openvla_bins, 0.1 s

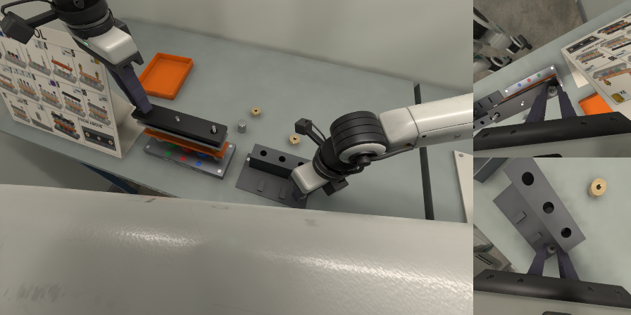R 174 93 508, 0 47 88, 91 -37 20, 27. L -223 -127 449, 0 47 88, -79 -55 29, 27. Base. Head 5 62. Camera 508, 0 -47 -88

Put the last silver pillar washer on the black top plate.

128 128 128 128 128 128 33 128 129 130 128 128 128 33 128 128 128 128 128
